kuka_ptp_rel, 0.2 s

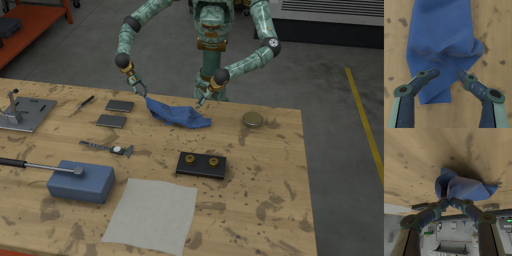R joints 13 54 -23 88 90 -59 -153, 386 -253 971, 31 57 -76, -88 47 -1, 0, tips 0 -4 95, 0 6 95. L joints 56 27 -79 81 82 -55 45, 401 -6 965, 0 -52 -85, -100 0 0, 17, tips 0 14 96, 0 -14 97. Torso joints 547. Camera 1512 157 1829, -73 -13 -67, -17 99 0

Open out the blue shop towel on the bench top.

R: PTP_REL {A1 -0.82, A2 -0.23, A3 0.36, A4 -1.84, A5 0.26, A6 0.88, A7 -1.31}
L: PTP_REL {A1 -0.09, A2 -2.17, A3 -0.52, A4 -1.91, A5 -1.03, A6 0.09, A7 0.62}
L: GRIP(16.9)
